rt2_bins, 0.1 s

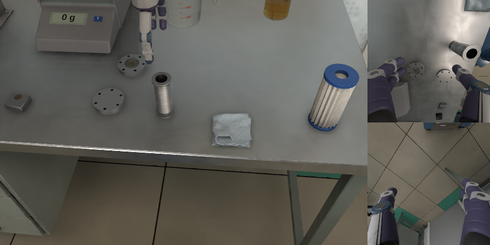R 658 -225 92, 0 0 -100, 0 100 0, 126, tips 0 -75 146, 12 74 147, -12 74 147. L 566 483 125, 0 -1 -100, -71 -71 1, 96, tips 0 57 146, 12 -55 147, -12 -55 147. Camera 252 -32 565, 38 52 -77, 78 -63 -4

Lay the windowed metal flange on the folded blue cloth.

0 128 128 128 128 128 128 0 128 128 128 128 128 128 128 128 128 124 145 118 128 128 128 61 128 128 128 128 128 128 128 128 128
